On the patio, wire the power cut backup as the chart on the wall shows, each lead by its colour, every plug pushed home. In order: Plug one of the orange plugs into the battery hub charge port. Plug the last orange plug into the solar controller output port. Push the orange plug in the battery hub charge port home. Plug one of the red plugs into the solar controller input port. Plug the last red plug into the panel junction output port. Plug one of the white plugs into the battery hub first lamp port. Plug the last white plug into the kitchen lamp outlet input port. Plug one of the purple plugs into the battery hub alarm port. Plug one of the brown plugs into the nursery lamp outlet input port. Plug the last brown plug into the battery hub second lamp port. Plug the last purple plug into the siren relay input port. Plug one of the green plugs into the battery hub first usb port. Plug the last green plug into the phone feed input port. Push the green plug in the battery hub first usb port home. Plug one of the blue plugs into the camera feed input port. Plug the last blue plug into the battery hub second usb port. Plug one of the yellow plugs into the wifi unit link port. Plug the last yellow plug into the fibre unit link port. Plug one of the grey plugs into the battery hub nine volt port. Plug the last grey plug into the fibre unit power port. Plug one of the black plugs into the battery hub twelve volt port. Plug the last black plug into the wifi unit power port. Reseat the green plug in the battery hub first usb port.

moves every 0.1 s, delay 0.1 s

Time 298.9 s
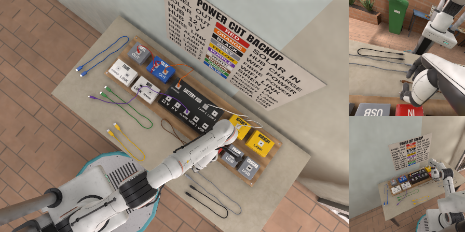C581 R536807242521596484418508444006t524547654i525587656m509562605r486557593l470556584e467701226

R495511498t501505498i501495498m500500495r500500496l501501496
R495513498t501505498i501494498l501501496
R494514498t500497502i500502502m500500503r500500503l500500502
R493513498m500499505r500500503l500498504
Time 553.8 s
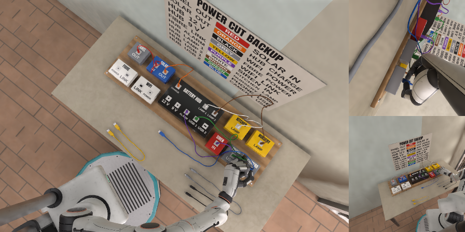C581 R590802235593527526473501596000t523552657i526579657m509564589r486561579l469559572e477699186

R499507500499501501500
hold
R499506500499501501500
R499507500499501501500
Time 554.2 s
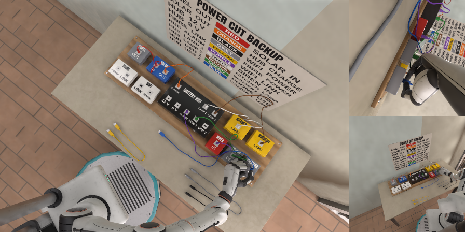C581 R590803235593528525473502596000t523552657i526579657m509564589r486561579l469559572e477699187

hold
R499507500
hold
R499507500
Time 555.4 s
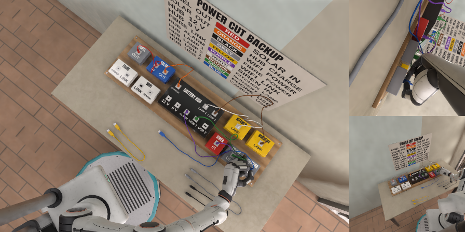C581 R590804235593529524474503597000t522552656i526579657m509564589r486561579l469559572e477699187

hold
R500501500500500500500t504518490i503485491m500500501r500500501l500500501
Rt503508494i501494495m500499506r500498505l501498503
Rt503496498i500506498m500496509r500495508l501499506
Rt502490501i498512500m500499513r500497511l501498506
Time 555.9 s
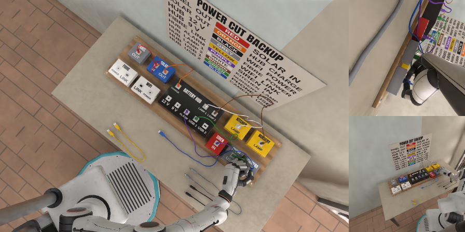C581 R590804235593529524474503597000t522551656i526580656m509563593r486560583l469558574e477698187

Rt502489502i498512501m500500509r500499508l500499504
Rt500493500i499507501m500502505r500500506l500499502
Rt500499498m500500503l500500502
Ri500502500l500500502
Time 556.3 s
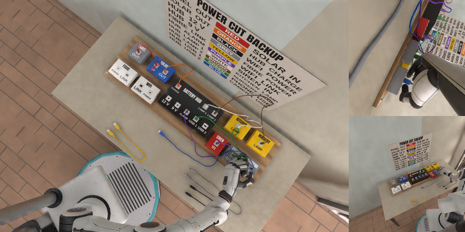C581 R590804235593529524474503597014t524541656i524591657m509562604r486557593l469557580e477699187

Rl500500502
Rl501500502
Rl501500502
R497501501
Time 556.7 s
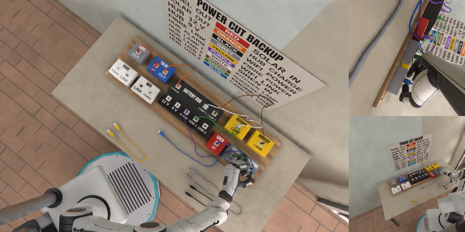C581 R590804235593529524474503597013t524542655i525592656m509561606r486557594l469557583e477699187

R496499500499500500500l500499501
R495496500l500499501
R493494500
R490495500i499500500
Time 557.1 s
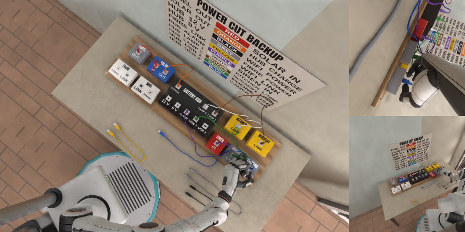C581 R589803235593530524474503597013t524542655i525592656m509561606r486557594l469556584e476697187

R487496499
R485496498
R483494498500500500500
R482492498
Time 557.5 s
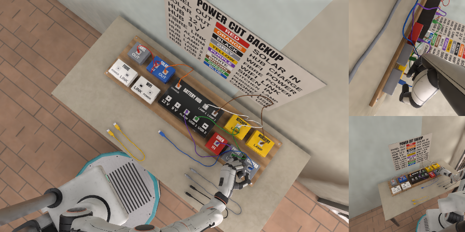C581 R583800234593530524474503597013t524542655i524591656m509561606r486557594l469556584e473694186

R487492497
Ri500499500
R499500499
hold
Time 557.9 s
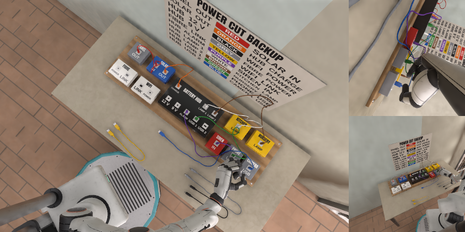C581 R579797233593530523475503597013t524542655i524591657m509562606r486557594l469556584e470689186

hold
hold
R495498499501501502500t500502500i500498500
R489494497502502504500t500502499i500498499m500500499r500500499
R482490495503503506500t500501500i500499500m499500500r500501500
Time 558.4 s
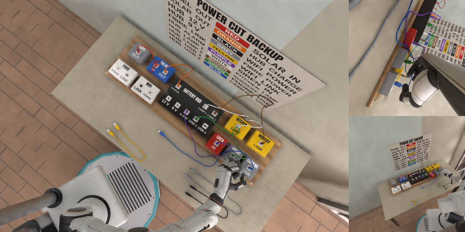C581 R578797233592531523475502597012t524543655i525590657m509561606r486557594l469556584e469688186

R478488494504504509500t500502499i500497499m500500499r500500499
R472486495505505512500t501505498i501495498m500500496r500500496l501501497
R468486497506505514500t500501500i500499500m500501500r500499500l501500500
R468490500507506515500t500498501i500502501r500500502
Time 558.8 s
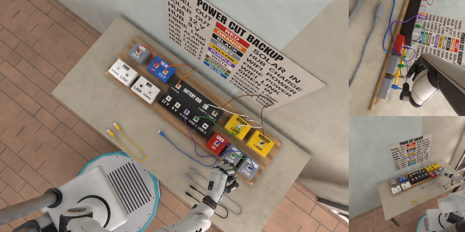C581 R567791230588543520482492598006t525547653i525587655m509561602r486557591l470556583e461679185

R470493504508506515500m500500503
R473497509507505515500l500500501
R475498511506504515500m500500501
R474499512507504515500
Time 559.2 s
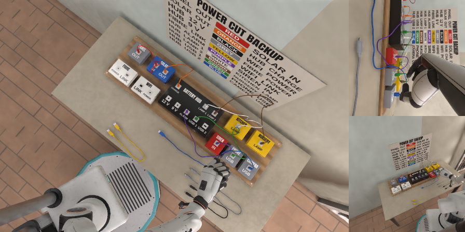C581 R554789232578560518494479597011t525544654i525590656m509561605r486557594l470556585e450671186

R473500513507505515500
R473501513507505516500
R473501512507505516500
R474501511507505515500
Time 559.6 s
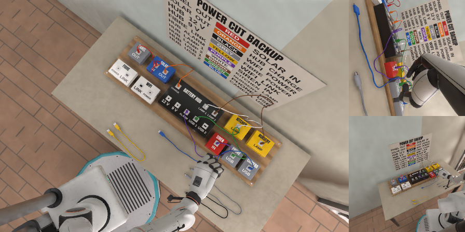C581 R542789238564575520507469595011t525544654i525590657m509562606r486557594l470556585e443667188

R475501511506505514500
R474501512506506515500
R472501512506506516500
R472502512505506515500
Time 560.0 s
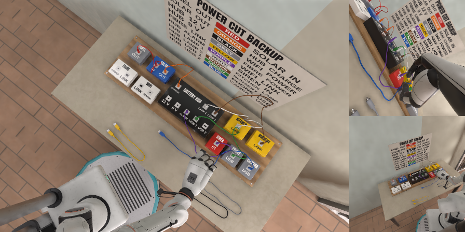C581 R529790243547585522524463590011t525544654i525590657m509562606r486557594l470556585e436664189

R473503513505506514500
R472505515505505514500
R469508516505505516500
R469510518504504516500
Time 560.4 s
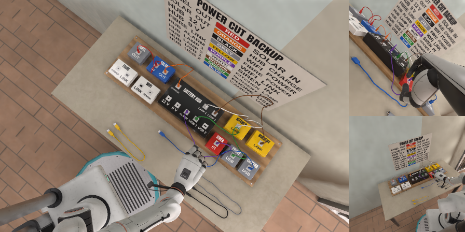C581 R516791249530592526540464584011t525544654i525590657m509562606r486557594l470556585e429661191

R469513520503503515500
R470514520502503515500
R471514519502503514500
R471514519502503514500
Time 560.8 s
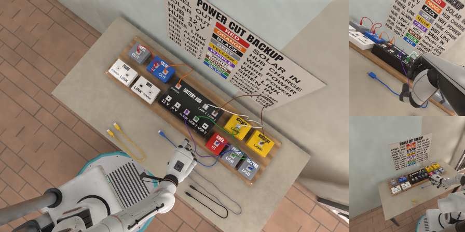C581 R502797258509595528552471580011t525544654i525590657m509562606r486557594l470556585e427661193

R470515520501503515500
R469515520501503515500
R470514520501503514500
R473513517500503512500
